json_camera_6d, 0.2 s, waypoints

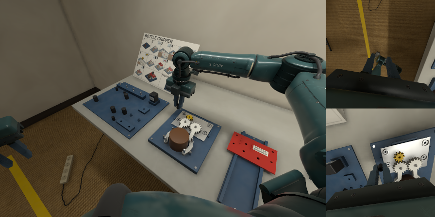R 68 -18 574, 0 74 67, 80 41 -44, 13. L -408 139 358, 0 74 67, 78 -42 47, 32. Base. Head -18 42. Camera 1281, 0 -74 -67
{"right": {"position": [0.068, -0.018, 0.574], "rotation": [0.602, -0.536, 0.592, 0.798, 0.406, -0.445], "gripper": 0.013}, "left": {"position": [-0.408, 0.139, 0.358], "rotation": [-0.629, -0.519, 0.579, 0.778, -0.420, 0.468], "gripper": 0.032}, "base": [0.000, 0.000, 0.000], "head": [-0.314, 0.733]}

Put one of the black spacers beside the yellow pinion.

{"right": {"position": [0.098, -0.011, 0.588], "rotation": [0.603, -0.536, 0.591, 0.798, 0.403, -0.448], "gripper": 0.000}, "left": {"position": [-0.408, 0.140, 0.359], "rotation": [-0.629, -0.519, 0.579, 0.777, -0.420, 0.468], "gripper": 0.032}, "base": [0.000, 0.000, 0.000], "head": [-0.312, 0.733]}
